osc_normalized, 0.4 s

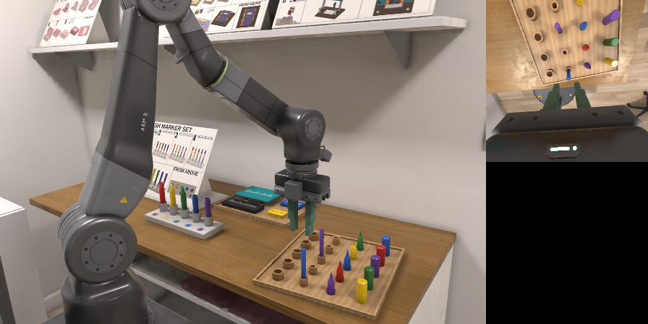R 427 -200 152, 0 1 -100, 0 -100 -1, 28. Base. Camera -268 -615 529, 74 61 -27, 63 -78 -4

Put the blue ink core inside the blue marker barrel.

[0.007, -0.034, -0.241, 0.000, 0.000, 0.000, 0.49, 0.000, 0.000, 0.000]
